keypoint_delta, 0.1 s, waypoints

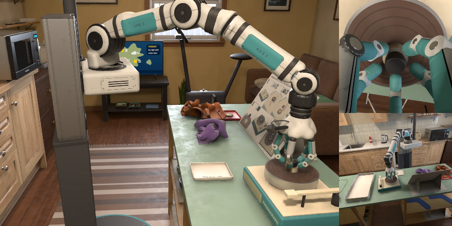R 386 448 837, 0 100 1, 58 0 81, 40, tips 0 -28 146, 26 -8 146, 16 23 147, -16 23 146, -27 -8 146. Base. Camera 573, 0 33 94, 100 -1 0

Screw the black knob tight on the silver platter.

R500501501549499484451499512t500499499i500500500m500499500r500500499l500500499 B500500500
